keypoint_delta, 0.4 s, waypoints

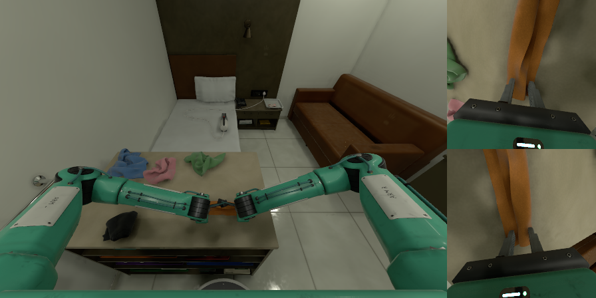R 79 694 341, 0 91 42, 0 -42 91, 29. L -87 695 336, 0 91 42, 0 42 -91, 29. Base. Head 0 42. Camera 1521, 0 67 74, 100 0 0

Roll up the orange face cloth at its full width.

R500487534500506410500535439 L500487534499506412499536434 B500500500
